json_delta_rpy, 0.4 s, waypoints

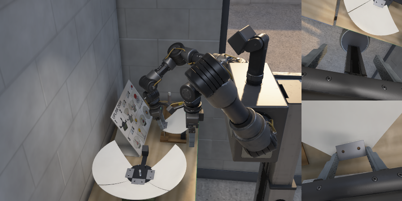R 441 -430 112, -29 2 -96, 7 100 0, 64. L 300 124 470, 0 0 -100, 0 -100 0, 110. Base. Camera 361 1243 1351, 7 -84 -54, -100 -6 -3

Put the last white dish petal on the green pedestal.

{"right": {"position": {"x": 25.0, "y": 111.3, "z": 58.7}, "rotation": {"roll": 0.1, "pitch": 0.5, "yaw": 25.7}, "grip": 0.49}, "left": {"position": {"x": -0.1, "y": 1.0, "z": -0.1}, "rotation": {"roll": -0.1, "pitch": 0.0, "yaw": 0.0}}, "base": {"forward": 0.1, "left": 0.0, "turn_left": 0.0}}
